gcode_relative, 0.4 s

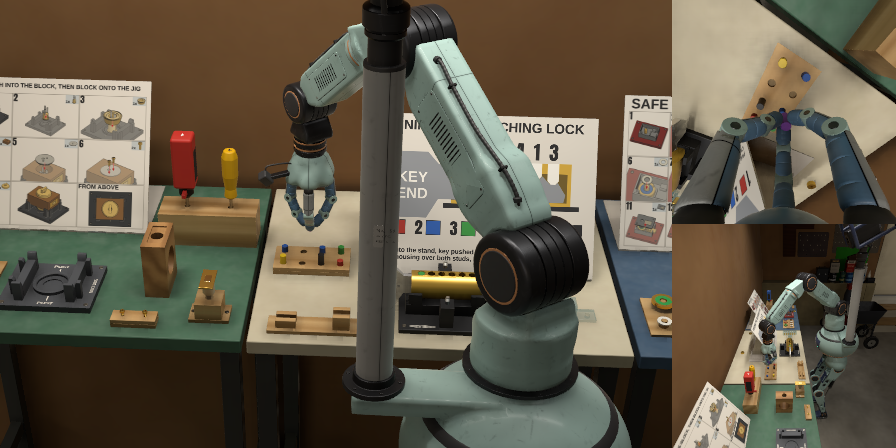R 466 347 91, 0 0 -100, 100 1 0, 7, tips 0 -10 146, 12 6 146, -9 5 146. Base. Camera -1268 193 1163, 85 5 -53, 7 -100 1

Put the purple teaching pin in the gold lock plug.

G91 G1 X-33.6 Y-50.4 Z23.4 A0.0 B0.0 C0.0 S0.0
